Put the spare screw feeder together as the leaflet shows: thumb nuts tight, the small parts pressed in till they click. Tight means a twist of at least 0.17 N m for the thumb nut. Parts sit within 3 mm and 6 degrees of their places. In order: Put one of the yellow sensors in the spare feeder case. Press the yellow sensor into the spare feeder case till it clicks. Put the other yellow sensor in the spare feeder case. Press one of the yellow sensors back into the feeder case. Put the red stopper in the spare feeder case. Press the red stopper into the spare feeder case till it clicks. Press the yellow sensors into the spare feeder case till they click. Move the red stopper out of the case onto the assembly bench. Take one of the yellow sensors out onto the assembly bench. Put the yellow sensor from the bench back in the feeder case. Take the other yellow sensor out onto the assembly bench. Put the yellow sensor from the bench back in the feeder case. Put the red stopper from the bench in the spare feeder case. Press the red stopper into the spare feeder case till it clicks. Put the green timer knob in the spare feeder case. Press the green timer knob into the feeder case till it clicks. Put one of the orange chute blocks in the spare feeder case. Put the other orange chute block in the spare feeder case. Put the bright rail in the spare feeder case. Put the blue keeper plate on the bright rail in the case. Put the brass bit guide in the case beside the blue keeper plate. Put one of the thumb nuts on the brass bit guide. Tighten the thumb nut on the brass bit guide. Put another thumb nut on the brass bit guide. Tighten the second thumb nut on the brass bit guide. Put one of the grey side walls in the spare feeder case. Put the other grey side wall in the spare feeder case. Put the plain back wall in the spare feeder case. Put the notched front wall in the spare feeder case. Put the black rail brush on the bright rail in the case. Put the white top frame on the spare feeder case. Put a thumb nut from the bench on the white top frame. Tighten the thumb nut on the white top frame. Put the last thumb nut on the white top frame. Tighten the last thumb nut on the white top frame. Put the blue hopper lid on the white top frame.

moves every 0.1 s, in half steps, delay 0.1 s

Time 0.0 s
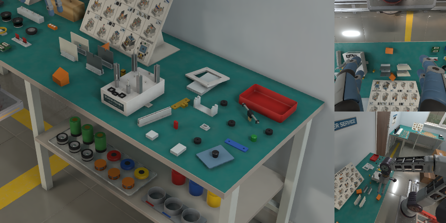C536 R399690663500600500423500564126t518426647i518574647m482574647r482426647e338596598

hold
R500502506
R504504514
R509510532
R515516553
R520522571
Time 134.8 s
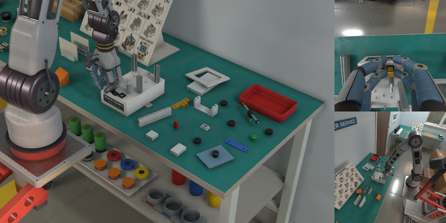C536 R455750631500600500425500566010t518487646i518513646m482514647r482487647e433604593

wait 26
Rt500498500i500502501m500500499r500501500
Rt500496500i500504501m500503500r500497500
Rt500495500i500506501m500504500r500495500
Rt500496500r500495499
Rr500496500
Rr500498500
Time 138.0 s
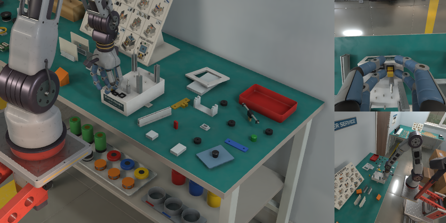C536 R455750631500600500425500566021t518481646i518518647m482518646r482482646e433604593

R499494501
R499488501
R500484500
R500486500
hold
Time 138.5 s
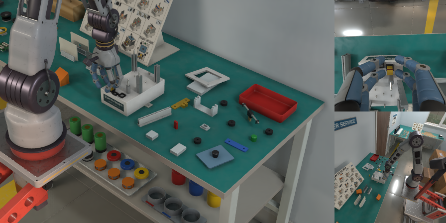C536 R455748631500600500425500566022t518481646i518519647m482519647r482481647e432603590

hold
hold
Rt500503500i500496500m500497500r500503500
Rt500505500i500494500m500495500r500505500
hold
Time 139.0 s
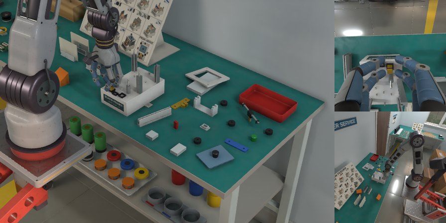C536 R455748631500600500425500566017t518484646i518516647m482516647r482483647e431603590

Rt500505500i500494499m500495500r500505500
Rt500504500i500494500m500495500r500505500
Rt500505500i500494500m500495500r500505500
Rt500505500i500495500m500495500r500505500
Rt500505500i500495500m500499500r500500499
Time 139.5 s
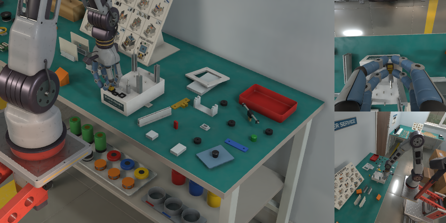C536 R455748631500600500425500566001t518491646i518508647m482511647r482489647e431603590

R500500500t500505500m500500499r500500499
Rt500503498i500494497m500492497r500508497
Rt500504497i500491495m500489496r500511496
Rt500505497i500490495m500489496r500512496
Rt500506498i500490496m500490496r500512496
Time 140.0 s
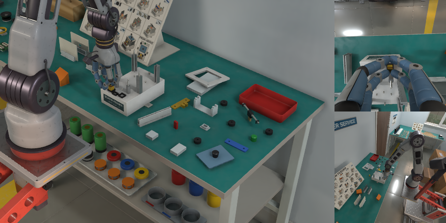C536 R455747631500600500425500566000t518493646i518505646m482508646r482491646e431603590

Rt500507497i500489495m500488495r500513495
Rt500508496i500488494m500487494r500514494
Rt500509496i500487493m500486493r500515493
Rt500510496i500485493m500484493r500517493
Rt500510495i500484492m500483492r500518492
Rt500511495i500483491m500482491r500519491
Rt500512494i500482490m500481490r500520490
Rt500513493i500481489m500479489r500522489
R500506500i500479488m500478488r500523488
R500512500t500514492i500478487m500477487r500524487
R500514500t500515492i500477487m500476486r500525486
R500516500t500516492i500476486m500475486r500526486
Rt500516491i500475485m500474485r500528485
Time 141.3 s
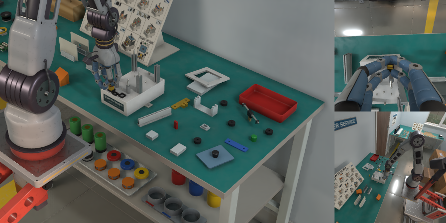C536 R455747631500600501425500566000t518494646i518505646m482508646r482491647e431603590

Rt500517491i500474484m500472484r500529484
Rt500518490i500473483m500471483r500530483
Rt500519489i500472482m500470482r500531482
Ri500471481m500469481r500532481
R500518500t500520488i500470480m500468480r500533480
R500520500t500521488i500469479m500467479r500534479
R500524500t500522487i500468478m500466478r500535478
R499526501t500522486i500467477m500465477r500536477
R499528501t500523486i500466476m500464476r500537476
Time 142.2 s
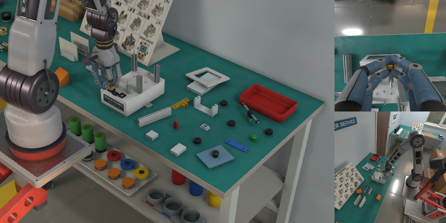C536 R455748631501600502425500566000t518495645i518504646m482508646r482491646e431603590

Rt500524485i500465475m500463475r500538475
Ri500464474m500462474r500539474
Rt500525484i500463473m500462473r500540473
Rt500526483i500462471m500461471r500541471
Rm500460470r500542470
R501530501t500527481i500461469m500459469r500542469
R501532501t500528481i500460468m500458468r500543468
R501534501i500459467m500457467r500544467
R500536500t500528481
hold
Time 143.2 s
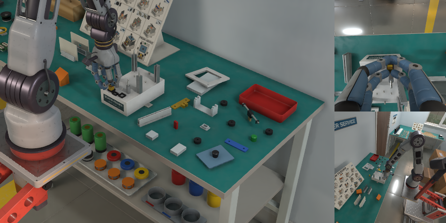C536 R455748631502600502425500566000t518495645i518504646m482508646r482490646e431603590

hold
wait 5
R501528501
R501522501
R501516501
R503510500
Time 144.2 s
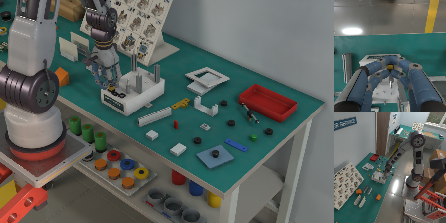C536 R455748631501600502425500566000t518495645i518504646m482508646r482491646e431603590

R503504500
R500500500i500460468m500458468r500543468
R500498500t500519488i500470479m500468478r500533478
Rt500507496i500488493m500485492r500516492
R500506500t500493501i500507500m500503499r500498499
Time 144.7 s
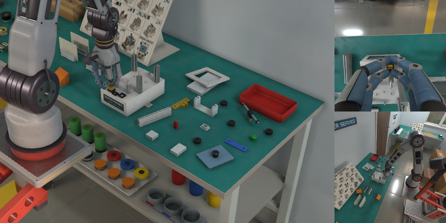C536 R455747631500600500425500566000t518494645i518505646m482508646r482491647e431603590

R500514500t500489501i500512501m500509500r500492500
R500524500t500487501i500515501m500515500r500486500
R500528500t500490501m500517502r500484502
R500526500m500518503r500483503
R500520500m500506501r500481507
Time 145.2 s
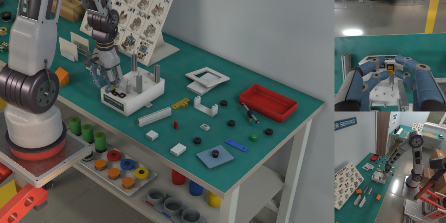C536 R455751631500600501425500566024t518480647i518520646m482523646r482481644e433604593

Rm500498501r500494503
Rm500495500r500503501
Rm500496500r500506500
Rr500506499
hold
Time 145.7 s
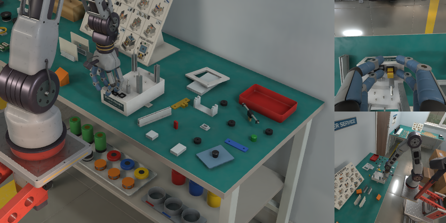C536 R455752631500600500425500566025t518479647i518520646m482521647r482478647e434605594

Rr500501500
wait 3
Rt500502500i500499500m500499500r500502500
Rt500501500
Rt500501500i500498500m500498500
Rt500502500i500498500m500498500r500502500
hold
Rt500501500
Rt500503500i500497500m500496500r500504500
Rt500505500i500496500m500495500r500505500
Rt500505500i500495500r500506500
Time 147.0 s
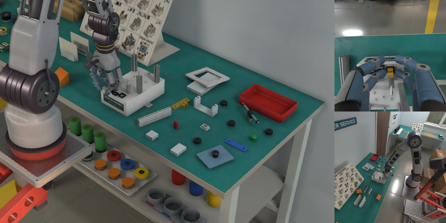C536 R455752631500600500425500566017t518484647i518517646m482517647r482484647e434605594

Rt500505500i500495500m500495500r500506500
Ri500495500m500495500r500501500
Rt500500499i500500499m500499500r500503499
Rm500499499
Rt500499500i500502500
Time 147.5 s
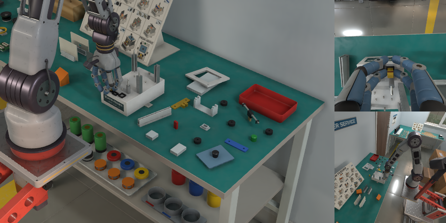C536 R455752631500600500425500566007t518489646i518512646m482514647r482486647e434605594

hold
hold
hold
hold
R499500501
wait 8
R500498500
R500496500
hold
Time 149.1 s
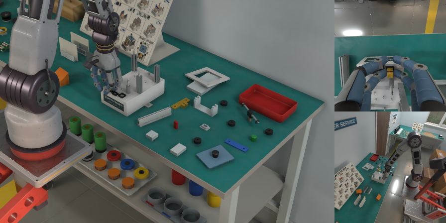C536 R455751631500600500425500566009t518488646i518513646m482514647r482486647e433605594

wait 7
R499498501
R499496501
hold
hold
R500500500
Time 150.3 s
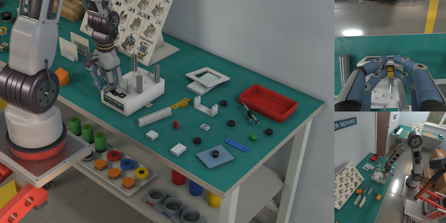C536 R455751631500600500425500566009t518488646i518513646m482514647r482486647e433604593

hold
hold
hold
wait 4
R500498500
R500496500
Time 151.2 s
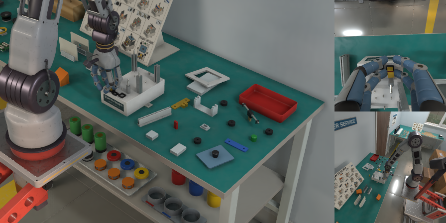C536 R455751631500600500425500566009t518488646i518513646m482514647r482486647e433604593

hold
hold
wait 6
R500502500
R501504499
R501506499
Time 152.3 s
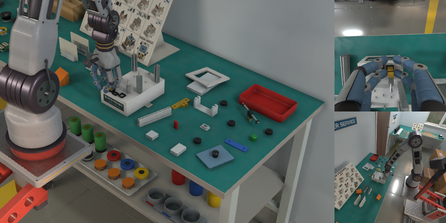C536 R455750631500600500425500566009t518488646i518513646m482514647r482487647e433604593

R500506500
hold
R500504500
hold
hold
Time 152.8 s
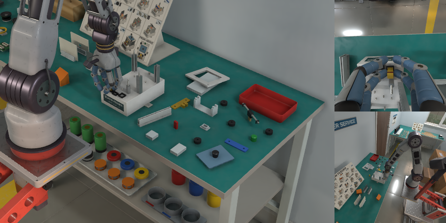C536 R455751631500600500425500566009t518488646i518513646m482514646r482487647e434605594

hold
Rt500502499i500497499m500496499r500506498
Rt500510496i500486494m500485494r500517493
R499502501t500518491i500474487m500473486r500528485
Rt500520489i500471483m500467480r500535479
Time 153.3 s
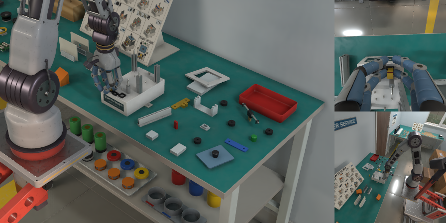C536 R455751631500600500425500566000t518494644i518506644m482513646r482488647e434605594

R499504501t500515491i500478486m500469482r500532481
R500504500t500514492i500480488m500472484r500530483
R500506500t500513493i500482490m500474486r500529484
R500508500
R499510501t500512493r500528485
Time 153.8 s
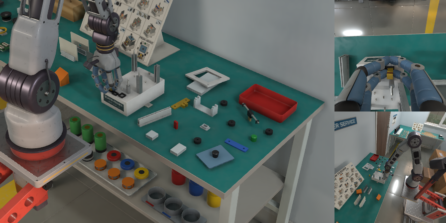C536 R455752631500600500425500566000t518494644i518505643m482511645r482488646e434605594

R499508501i500483490m500475487
hold
Ri500482490m500475487r500529484
Rt500513493i500481489m500474486r500530484
hold
Rm500473486r500530483
R500504500
R500502500m500474486
R500500500t500511494i500484491m500476488r500527486
Rt500501498i500496497m500489495r500514493
Rt500489502i500511502m500504500r500498499
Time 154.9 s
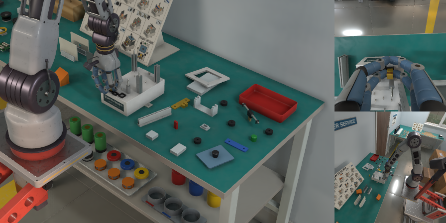C536 R455752631500600500425500566000t518494644i518505643m482512645r482487646e434605594

Rt500485503i500516504m500509501r500492500
Rt500488503i500515504m500510501r500491501
Rr500492501
Rm500503501
Rr500494501
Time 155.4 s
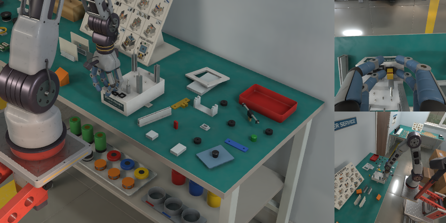C536 R455752631500600500425500566025t518479647i518520647m482522647r482482645e434605595

R500498500m500499500r500493502
R500494500r500493502
R500492500r500493502
Rr500499501
Rr500502500
Rr500503499
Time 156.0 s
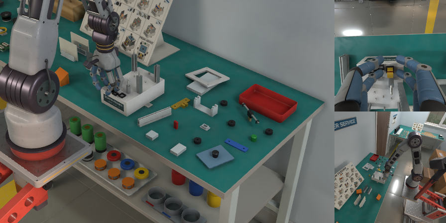C536 R455751631500600500425500566025t518479647i518521647m482521647r482476648e433604594

Rr500503499
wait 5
Rt500502500i500499500m500499500r500501500
hold
Rt500507497i500490497m500490497r500510497
Rt500502500i500499500m500499500r500501500
Rt500502500i500498500m500498500r500503500
Rt500502501i500498501m500498501r500502501
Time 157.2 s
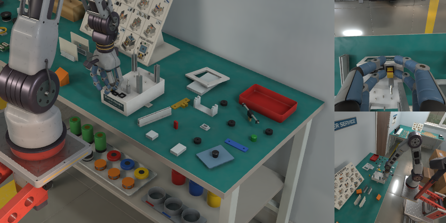C536 R455751631500600500425500566016t518484646i518516646m482517646r482484646e433604594

Rt500504501m500497501
Rt500504500i500496500m500496500r500504500
Rt500504500i500496500m500496500r500504500
Rt500502499i500499499m500498499r500502499
Rt500508496i500489495m500488495r500512495
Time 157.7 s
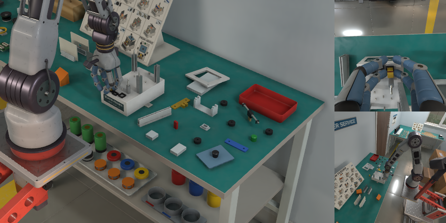C536 R455751631500600500425500566007t518489647i518512646m482514647r482486647e433604594

Rt500515492i500479489m500477488r500523488
Rt500521488i500471483m500467481r500533481
Rt500519489i500474483m500466479r500534479
hold
Ri500475484m500467480r500533480
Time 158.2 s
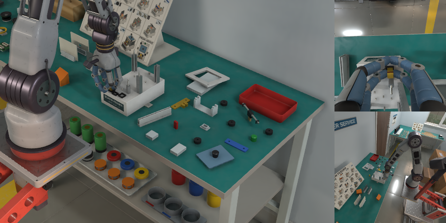C536 R455751631500600500425500566000t518495643i518505643m482511645r482488645e433604594

Rt500517490i500476485m500468481r500532481
hold
Ri500477486m500469482r500532482
Rt500516490r500531482
hold
Rm500470482
Rm500469482
Rt500517490r500532481
Ri500476485m500469481
hold
hold
Ri500476486m500469482
hold
hold
Rt500516491r500531482
Ri500477486
hold
Rm500470482
Rt500516491m500470483
Ri500478487r500530483
hold
Rt500515491
Rm500471483
hold
hold
Rt500516491m500470483
hold
hold
hold
hold
Rt500515491m500471483
hold
hold
hold
Rt500516491m500470483
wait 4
Rt500515491m500471483
hold
hold
Rt500516491m500470483
hold
hold
hold
Rt500515491m500471483
hold
R499502499
R499504499m500470483
R500506500t500516491
R501506499
R501508499
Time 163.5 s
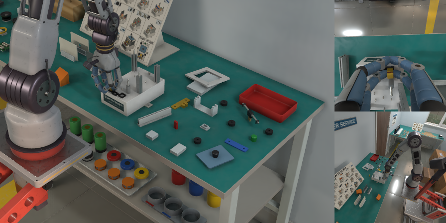C536 R455752631500600500425500566000t518495644i518505643m482511645r482488645e434605594

R501508499
R500510500
R499512499
R499512499
Ri500477486m500470483r500531483
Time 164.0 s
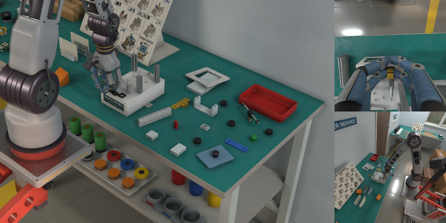C536 R455753631500600501425500566000t518495644i518505643m482511645r482488645e434605594

R499512499
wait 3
Rt500517490r500531482
hold
hold
Ri500476485m500469482r500532482
hold
R501508499
R501506499
R501504499m500468482
R500502500i500475484r500532481
hold
hold
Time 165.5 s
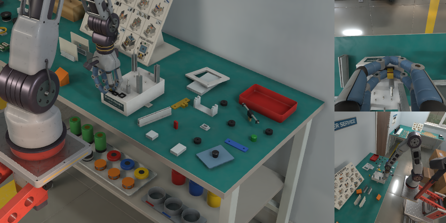C536 R455752631500600501425500566000t518495644i518505643m482511645r482488645e434605594

Ri500476485
Rr500532482
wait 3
Ri500477485m500469482r500531482
Rt500508495i500486492m500479489r500522489
Rt500494500i500504500m500497498r500504498
Rt500485503i500515504m500508502r500492502
Rt500486503i500516504m500510502r500491502
Rm500510502r500490502
Rm500505501r500493501
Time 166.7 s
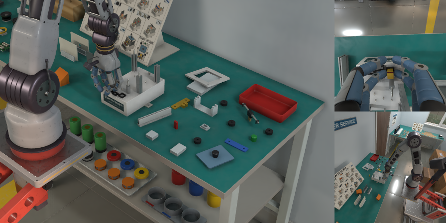C536 R455753631500600500425500566021t518481646i518517646m482519646r482484646e434605595

Rm500501500r500492501
R501500499r500492502
R500496500r500492502
R499492499r500491503
Rr500494502
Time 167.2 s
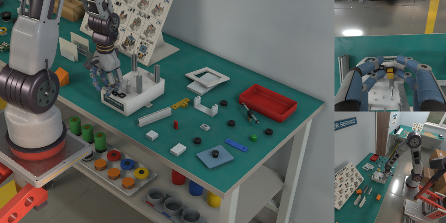C536 R455752631500600500425500566026t518479647i518521646m482522647r482476647e434605594

R500496500r500501500
Rr500504499
hold
hold
hold
Rr500501500
